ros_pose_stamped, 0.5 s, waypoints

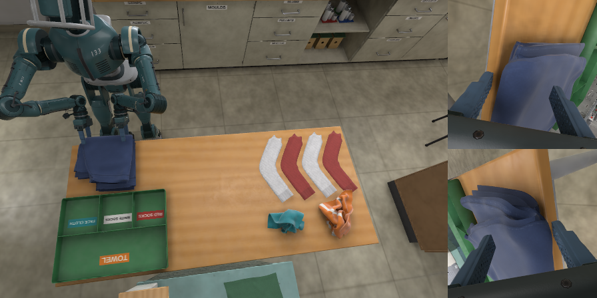R 357 -116 51, 74 0 -67, -67 0 -74, 72. L 359 87 52, 74 0 -67, 67 0 74, 72. Base. Camera 991 455 1323, -37 12 -92, 12 99 8
right_pose: {position: {x: 0.3567, y: -0.1160, z: 0.0508}, orientation: {x: -0.645, y: 0.647, z: -0.289, w: 0.287}}
right_gripper: {position: 0.0724}
left_pose: {position: {x: 0.3585, y: 0.0866, z: 0.0521}, orientation: {x: 0.648, y: 0.644, z: 0.287, w: 0.288}}
left_gripper: {position: 0.0722}
base: {forward: 0.0000, left: 0.0000, turn_left: 0.000}

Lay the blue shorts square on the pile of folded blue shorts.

right_pose: {position: {x: 0.3640, y: -0.1161, z: 0.0442}, orientation: {x: -0.645, y: 0.647, z: -0.288, w: 0.287}}
left_pose: {position: {x: 0.3639, y: 0.0879, z: 0.0473}, orientation: {x: 0.648, y: 0.644, z: 0.286, w: 0.288}}
base: {forward: 0.0000, left: 0.0001, turn_left: 0.000}
